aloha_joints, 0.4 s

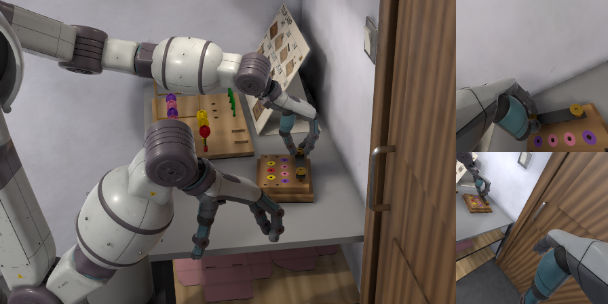R joints 17 1 38 141 21 -114 -24, 419 -406 258, 0 0 -100, 100 0 0, 119, tips 21 -13 152, 30 130 154, 6 130 155. L joints 63 27 -64 73 35 -55 37, 851 111 80, 1 0 -100, -99 16 -1, 12, tips 26 -42 153, 33 -75 155, 8 -72 154. Torso joints 552. Base. Camera -42 -1424 1068, 36 80 -49, 90 -42 -3
[1.103, 0.476, -1.114, 1.269, 0.613, -0.955, 0.653, 0.10, 0.026, -0.042, 0.153, 0.033, -0.075, 0.155, 0.008, -0.072, 0.154, 0.292, 0.022, 0.667, 2.455, 0.375, -1.998, -0.425, 1.00, 0.021, -0.013, 0.152, 0.030, 0.130, 0.154, 0.006, 0.130, 0.155, 0.552, 0.000, 0.000, 0.000]

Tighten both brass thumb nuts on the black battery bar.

[1.092, 0.464, -1.099, 1.277, 0.546, -1.003, 0.753, 0.00, 0.019, -0.070, 0.142, 0.031, -0.057, 0.149, 0.008, -0.062, 0.149, 0.291, 0.022, 0.666, 2.456, 0.374, -1.998, -0.425, 1.00, 0.021, -0.013, 0.152, 0.030, 0.130, 0.154, 0.006, 0.130, 0.155, 0.552, 0.000, 0.000, 0.000]
